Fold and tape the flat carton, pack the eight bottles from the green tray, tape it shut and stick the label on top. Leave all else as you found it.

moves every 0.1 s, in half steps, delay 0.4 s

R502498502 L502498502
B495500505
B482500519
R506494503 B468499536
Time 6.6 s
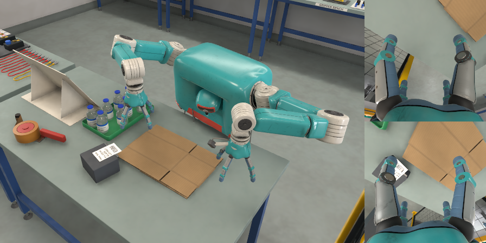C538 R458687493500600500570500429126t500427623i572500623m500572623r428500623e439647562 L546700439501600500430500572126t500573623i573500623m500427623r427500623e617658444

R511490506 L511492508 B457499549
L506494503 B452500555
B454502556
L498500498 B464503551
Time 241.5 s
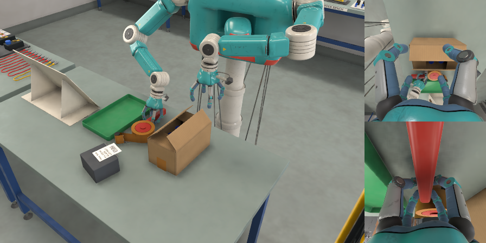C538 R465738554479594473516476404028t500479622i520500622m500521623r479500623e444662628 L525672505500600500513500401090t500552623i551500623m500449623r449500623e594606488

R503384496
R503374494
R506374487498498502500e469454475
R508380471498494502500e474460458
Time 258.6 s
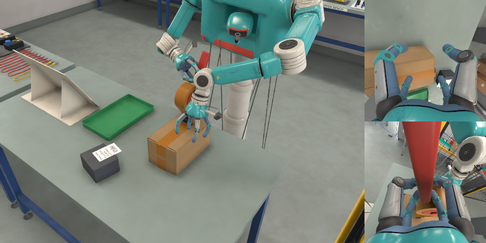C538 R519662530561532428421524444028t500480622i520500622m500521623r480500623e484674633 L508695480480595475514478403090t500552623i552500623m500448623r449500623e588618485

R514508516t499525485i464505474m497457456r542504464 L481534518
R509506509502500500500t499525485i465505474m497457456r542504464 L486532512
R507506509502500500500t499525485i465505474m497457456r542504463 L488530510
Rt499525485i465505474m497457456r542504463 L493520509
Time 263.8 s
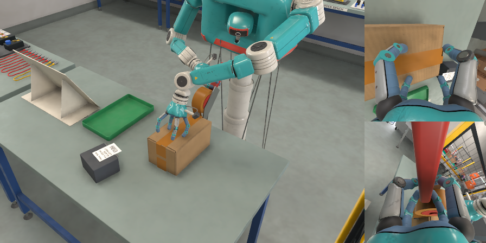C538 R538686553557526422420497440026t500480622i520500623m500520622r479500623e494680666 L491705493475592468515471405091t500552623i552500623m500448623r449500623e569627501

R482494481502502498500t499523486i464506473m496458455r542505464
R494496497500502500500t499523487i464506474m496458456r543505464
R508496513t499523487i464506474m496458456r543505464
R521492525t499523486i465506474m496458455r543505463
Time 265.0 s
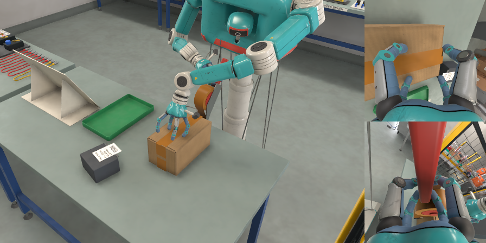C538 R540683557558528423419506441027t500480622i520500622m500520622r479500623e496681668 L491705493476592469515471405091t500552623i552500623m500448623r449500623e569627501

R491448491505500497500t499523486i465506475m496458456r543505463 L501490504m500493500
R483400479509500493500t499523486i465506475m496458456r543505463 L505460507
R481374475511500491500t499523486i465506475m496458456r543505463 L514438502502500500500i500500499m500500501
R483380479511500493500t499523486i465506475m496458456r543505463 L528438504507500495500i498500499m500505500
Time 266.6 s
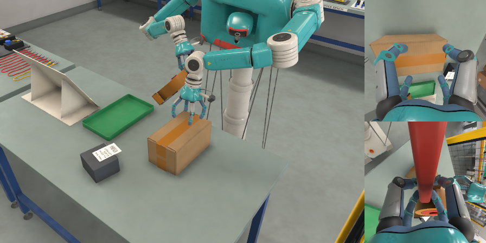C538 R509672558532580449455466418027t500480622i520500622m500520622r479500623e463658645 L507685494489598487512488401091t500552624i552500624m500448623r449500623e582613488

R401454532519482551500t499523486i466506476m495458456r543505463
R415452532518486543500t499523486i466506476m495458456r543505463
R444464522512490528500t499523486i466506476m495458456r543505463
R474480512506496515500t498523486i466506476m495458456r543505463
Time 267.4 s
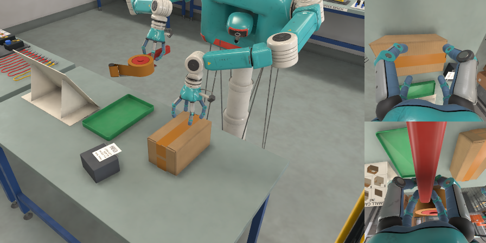C538 R468661570478594475505475403027t500480622i520500622m500520622r479500623e446627647 L507685494489598487512488401091t500552624i552500624m500448623r449500623e581614488

Rt498523487i466506477m495458457r543505463
Rt498523487i466506477m495458457r543505463 B501500504
Rt498523487i466506477m495458457r543505463 B502500513
Rt498523487i466506477m495458457r543505463 B504500526
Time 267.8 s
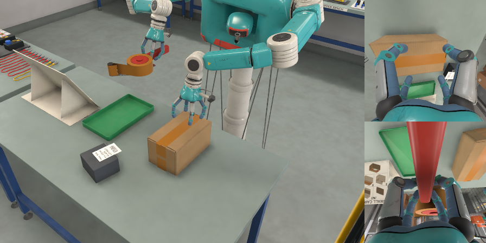C538 R467661570477594475505476403027t500480622i520500622m500520622r479500623e446626646 L507685494489598487512488401091t500552624i552500624m500448623r449500623e581614488

R504494499t498523487i466506477m495458457r543505463 L506498501 B506501536
Rt498523487i466506477m495458457r543505463 L504498499 B508502545
Rt498523487i466506477m495458457r543505463 L502498498 B509504552
R500496498t498523487i466506477m495458457r543505463 B511505558
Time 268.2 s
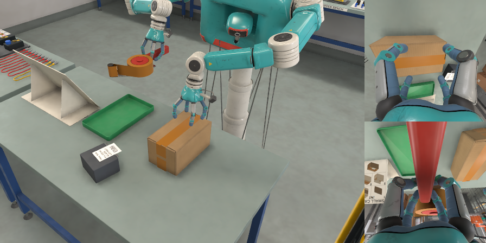C538 R467661568477594475508476403027t500480622i520500622m500520622r479500623e445626645 L509685492489598486514488402091t500552624i552500624m500448623r449500623e583614488

Rt498523487i466506477m495458457r543505463 L502498500 B512507561
Rt498523487i467506477m495458457r543505463 B513510561
Rt498523487i467506477m495458457r543505463 B514513560
Rt498523487i467506477m495458457r543505463 B514515561
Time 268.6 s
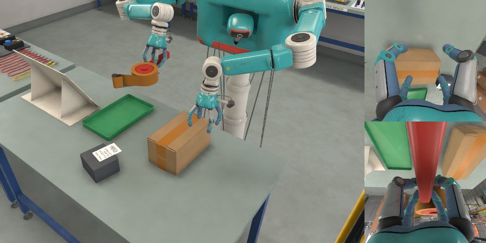C538 R471661552481594472520476405027t500480622i520500622m500520622r479500623e438626624 L522685483491598485527488404091t500552624i552500624m500448623r449500623e596614488

Rt498523487i467506477m495458457r543505463 B514518557
R502494502t498523487i467506477m495458457r543505462 L502496502 B515521556
Rt498523487i467506477m495458457r543505462 B516523552
Rt498523487i467506477m495458457r543505462 B516526548
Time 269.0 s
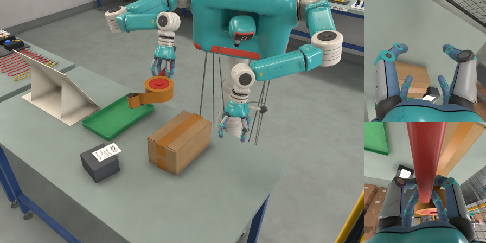C538 R483661522489594468544476414027t500480622i520500622m500520622r479500623e433626587 L551685468495598483551488415091t500552624i552500624m500448623r449500623e618614492

Rt498523487i467506477m495458457r543505462 B516528544
Rt498523487i467506477m495458457r543505462 B515530538
Rt498523487i467506477m495458457r543505462 B514532530
Rt498523487i467506477m495458457r543505462 B512534522
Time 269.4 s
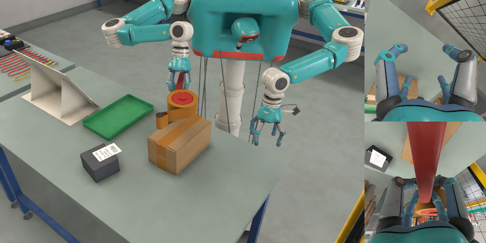C538 R500661498496594466563476426027t500480622i520500622m500520622r479500623e436626550 L578685462499598483569488429091t500552624i552500624m500448623r449500623e639614500

Rt498523487i467506477m495458457r543505462 B509535512
R499494504t498523487i467506478m495458457r543505462 B507537503
Rt498523487i467506478m495458457r543505462 B505538493
R497494508t498523487i467506478m495458457r543505462 L497494506
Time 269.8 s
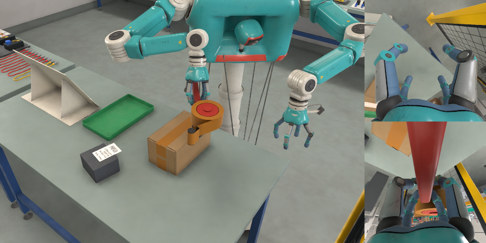C538 R515661482502594466575476438027t500480622i520500622m500520622r479500623e445626520 L599685459502598483581488442091t500552624i552500624m500448623r449500623e653614509

Rt498523487i467506478m495458457r543505462
Rt498523487i467506478m495458457r543505462 L497496504
Rt498523487i467506478m495458457r543505462
Rt498523487i467506478m495458457r543505462
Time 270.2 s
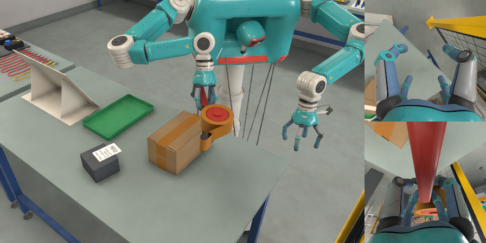C538 R520661477503594466577476441027t500480622i520500622m500520622r479500623e449626510 L604686458503599483583488445091t500552624i552500624m500448623r449500623e657614511

Rt498523487i467506478m495458457r543505462
Rt498523487i467506478m495458457r543505462
Rt498523487i467506478m495458457r543505462
Rt498523487i467507478m495458457r543505462
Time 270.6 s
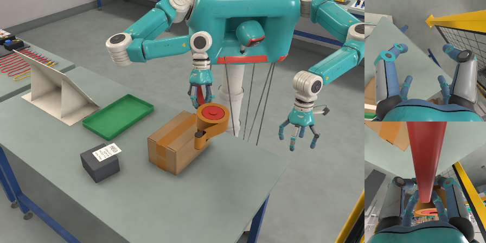C538 R517661479503594466576476440027t500480622i520500622m500520622r479500623e447626513 L601685457503598483582488444091t500552624i552500624m500448623r449500623e655613509

Rt498523487i467507478m495458457r543505462
R481496509500506498500t498523487i467507478m495458457r543505462 L505492509500494502500 B500500499
R434502523503522496500t498523487i467507478m495458457r543505462 L519478525497482504500
R394508534507536495500t498523487i467507478m495458457r543505462 L533466539495472503500
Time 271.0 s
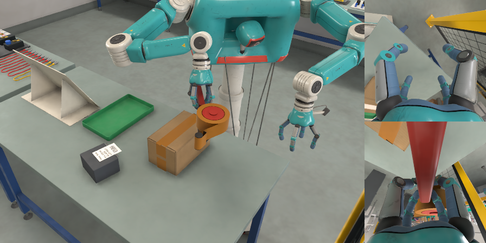C538 R518661478503594466576476440027t500480622i520500622m500520622r479500623e447626513 L601685457503598483582488444091t500552624i552500624m500448623r449500623e655614509

R377510539507542495500t498523487i467507478m495458457r543505462 L530462545495470505500
R379510540507540495500t498523487i467507478m495458457r543505462 L532462543497468508500
R384508536506540497500t498523487i467507478m495458457r543505462 L536464543497468508500
R386508536506540499500t498523487i467507478m495458457r543505462 L537466542497468508500
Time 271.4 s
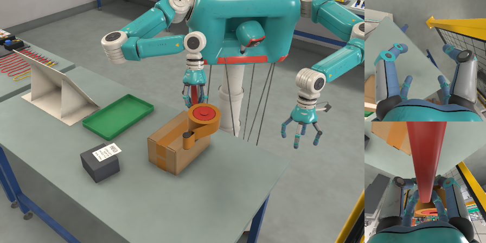C538 R508662481501595469569477431027t500480622i520500622m500520622r479500623e442626517 L605683461503598482587489452091t500552624i552500624m500448623r449500623e659612510

R382508538504542499500t498523487i467507478m495458457r543505462 L537464542497468508500
R382508538504542499500t498523486i467507478m495458457r543505461 L534464543497468506500
R382508536504542501500t498523486i468507478m495458457r543505461 L534464543497468506500
R382510536504542503500t498523486i468507478m495458457r543505461 L536464543497468508500
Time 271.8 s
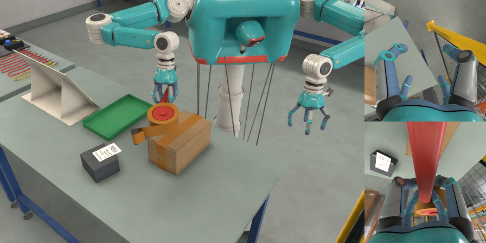C538 R482666489495597476543480412027t500480622i520500622m500520622r479500623e424617538 L612675470502598479596492474091t500552624i552500624m500448623r449500623e670608515

R382508536502540502500t498523487i468507479m495458458r543505462 L537466542497468508500
R382508536502540502500t498523487i468507479m495458458r543505462 L537466542497468508500
R382508536501542504500t498523487i468507479m495458458r543505462 L536464543497468508500e539474540
R382508534501542504500t498523486i468507478m495458457r543505461 L536464545497468510500e536472543
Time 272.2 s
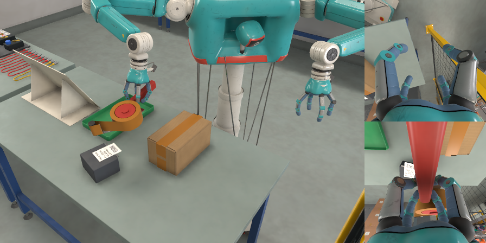C538 R456669497489598483513485402027t500480622i520500622m500520622r479500623e418596558 L619668478503597477600497499091t500552624i552500624m500448623r449500623e680604522

R382508534501542506500t498523486i468507478m495458457r543505461 L534464543497468510500
R382510536501542508500t498523487i468507479m495458458r543505462 L529470536499474508500
R380508538499542508500t498523487i468507479m495458458r543505462 L517482521499486504500
R382508536499540508500t498523487i468507479m495458458r543505462 L505494505500496500500
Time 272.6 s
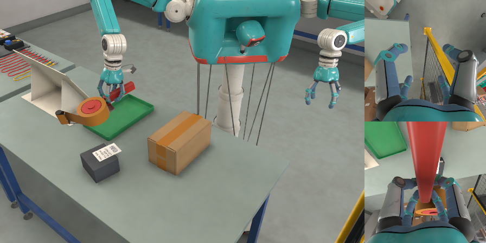C538 R429672505484598490482487402027t500480622i520500622m500520622r479500623e424575565 L627661487503597475597503523091t500552624i552500624m500448623r449500623e690599530

R380510536499540510500t498523487i468507479m495458458r543505462
R382510536499540510500t498523487i468507479m495458458r543505462
R384508536499542510500t498523487i468507479m495458458r543505462
R382508538498542512500t498523487i468507479m495458458r543505462
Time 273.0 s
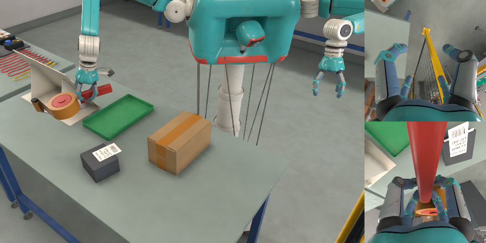C538 R403675513478598497453487413027t500480622i520500622m500520622r479500623e425573566 L632656493502597474592508538091t500552624i552500624m500448623r449500623e696595538

R382510536496540514500t498523487i468507479m495458458r543505462
R382510536496540514500t498523487i468507479m495458458r543505462
R386508534496538514500t498523487i468507479m495458458r543505462
R401506528498532514500t498523487i468507479m495458458r543505462
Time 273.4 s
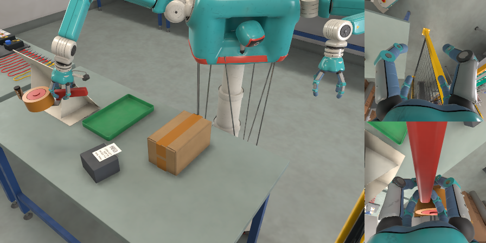C538 R380678520474597504431485429027t500480622i520500622m500520622r479500623e422580566 L632656493502597474592508538091t500552624i552500624m500448623r449500623e696595538

R445502517499518510500t498523487i468507479m495458458r543505462
R485496506t498523487i468507479m495458458r543505462
Rt498523487i468507479m495458458r543505462
R502492500501500504500t498523487i468507479m495458458r543505461
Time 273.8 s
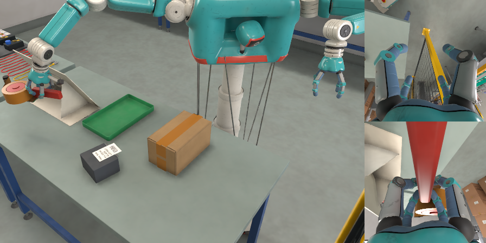C538 R352682529469594512413477456027t500480622i520500622m500520622r479500623e417595565 L632656493502597474592508538091t500552624i552500624m500448623r449500623e696595538

Rt498523487i468507479m494458458r543505461
Rt498523487i468507479m494458458r543505461
R500496500t498523487i468507479m494458458r543505461
R500502500t498523487i468507479m494458458r543505461e500508500 L502506502e502516500
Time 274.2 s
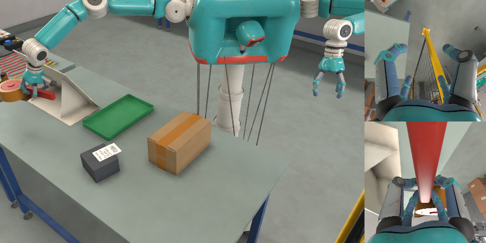C538 R348683530467594513412475460027t500480622i520500622m500520622r479500623e416601564 L632656493502597474592508538091t500552624i552500624m500448623r449500623e696595538

R500512500t498523487i468507479m494458458r543505461e500520502 L502516502e502534500
R502526502t498523487i468507479m494458458r543505461e499532504 L500528502e502548498
R500534502501500504500t498523487i468507479m494458458r543505461e499540504 L500538500e502558498
R500544500t498523487i468507479m494458458r543505461e500550502 L502548500e502566498
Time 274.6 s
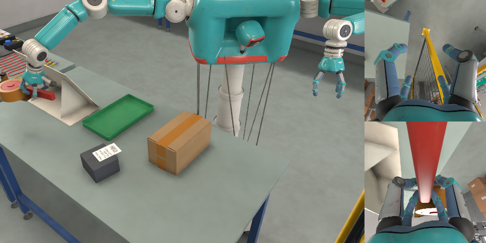C538 R347683530467593514412474460027t500480622i520500622m500520622r479500623e416602564 L632656493502597474592508538091t500552624i552500624m500448623r449500623e696595537

R502552500t498523487i468507479m494458458r543505461e498558502 L502554502e502568500
R502548502t498523487i468507479m494458458r543505461e500554502 L502552502e502564500
R500544502t498523487i468507479m494458458r543505461e500550502 L500548502e502560500
R500538500t498523487i468507479m494458458r543505461e500546500 L500542500e500554500
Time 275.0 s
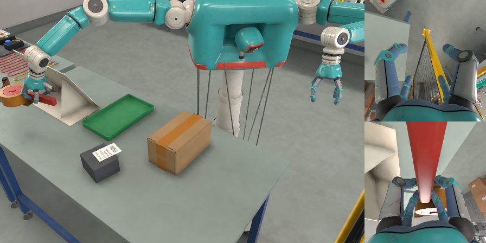C538 R347691530466593514412474460027t500480622i520500622m500520622r479500623e416609564 L632664493502597474592508538091t500552624i552500624m500448623r449500623e696605537

R500542500t498523487i468507479m494458458r543505461e500548500 L502546502e500556500
R500538500t498523487i468507479m494458458r543505461e500544500 L502542502e502554500
R502540502t498523487i468507479m494458458r543505461e500546502 L500542502e500554500
R502538502t498523487i468507479m494458458r543505461e500544502 L500542502e500554498
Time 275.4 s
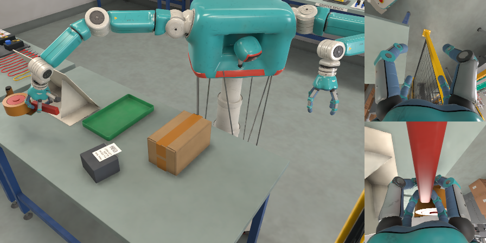C538 R347702530466593514412474460027t500480622i520500622m500520622r479500623e416621565 L632676493502597474592508538091t500552624i552500624m500448623r449500623e696619537

R502538500t498523487i468507479m494458458r543505461e500544500 L502540500e500552500
R500538500t498523487i468507479m494458458r543505461e500544500 L502542500e500554500
R500542502t498523487i468507479m494458458r543505461e500548500 L502546502e500556500
R500540502t498523487i468507479m494458458r543505461e500548500 L500544502e500558498
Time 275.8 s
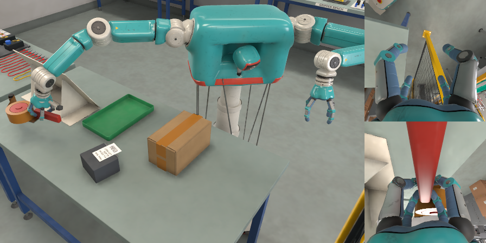C538 R347712530466593514412474460027t500480622i520500622m500520622r479500623e416631565 L632686493502597474592508538091t500552624i552500624m500448623r449500623e696631537

R500534500t498523487i468507479m494458458r543505461e500542502 L500536502e500554498
R500522500t498523487i468507479m494458458r543505461e500532502 L502526502e500546498
R500510500t498523487i468507479m494458458r543505461 L502514500e498532498
Rt498523487i468507479m494458458r543505461 L502504500e500516500
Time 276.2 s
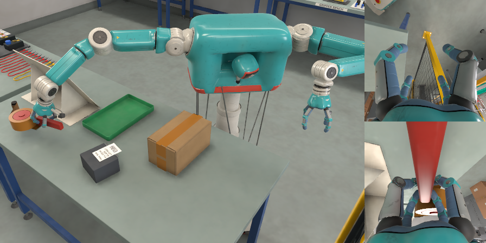C538 R347722530466593514412474460027t500480622i520500622m500520622r479500623e416642566 L632696493503597474592508538091t500552624i552500624m500448623r449500623e696643537

R500494502500500502500t498523487i468507479m494458458r543505461
Rt498523487i468507479m494458458r543505461
Rt498523486i468507479m494458458r543505460
Rt498523486i468507479m494458458r543505460
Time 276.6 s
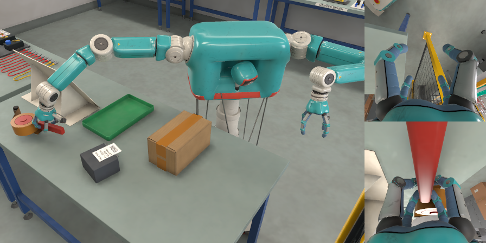C538 R347728530466593514412474460027t500480622i520500622m500520622r479500623e416649566 L632701493503597474592508538091t500552624i552500624m500448623r449500623e697653536

R500506500t498523486i468507479m494458458r543505460
R498532498t498523486i468507479m494458458r543505460
R498554498499498504500t498523486i468507479m494458458r543505460
R498548498t498523487i468507480m494458459r543505461
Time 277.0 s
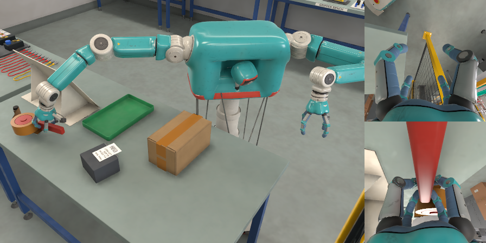C538 R347728530466593514412474460027t500480622i520500622m500520622r479500623e416649566 L632701493503597474592508538091t500552624i552500624m500448623r449500623e697653536

R500528500t498523487i468507480m494458459r543505461
R502508500t498523486i468507479m494458458r543505460
Rt498523487i468507479m494458459r543505461
R500496502t498523487i468507479m494458459r543505461
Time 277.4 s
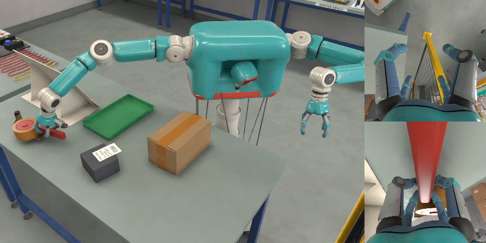C538 R347736529466593514413474459027t500480622i520500622m500520622r479500623e416655566 L632701493503597474592508538091t500552624i552500624m500448623r449500623e697653536

Rt498523487i468507479m494458459r543505461
Rt498523486i468507479m494458458r543505460
R500498502500500500500t499521488i469504481m496459461r542503463
R500500502t499510496i486503494m498478488r522502489
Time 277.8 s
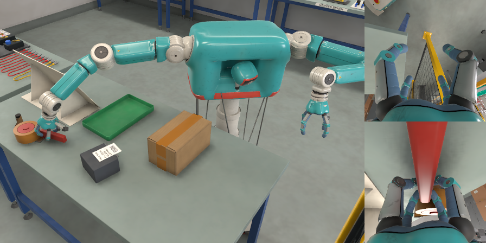C538 R347739529465593513413473459027t500480622i520500622m500520622r479500623e416659565 L632701493503597474592508538091t500552624i552500624m500448623r449500623e697653536

R500502500t500499500i500500501m500500501r500500501
Rt500498500i501500500m500502500r498500500
R500502500t500498500i502500500m500503500r497500500
R500500502t500497500i503500499m500503499r496500499
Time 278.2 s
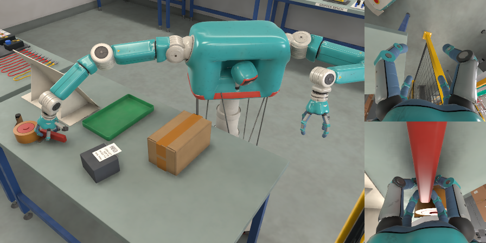C538 R347739529466593513413474459027t500480622i520500622m500520622r479500623e416659565 L632701493502597474592508538091t500552624i552500624m500448623r449500623e697653536

R500496500t500490501i511500500m500510500r489500500
R506478497t500485501i515500500m500515500r486500500
R517454494t500490500i512500500m500511500r490500500
R523432493t500496500i505500500m500505500r496500500
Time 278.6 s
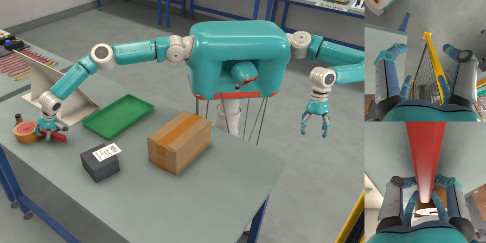C538 R347739529465593513413473459033t500476622i523500623m500523623r476500623e416659565 L632701493502597474592508538091t500552624i552500624m500448623r449500623e697653536

R528422490
R534412487500498498500t500501500
R545406484502496498500
R566414477503486494500
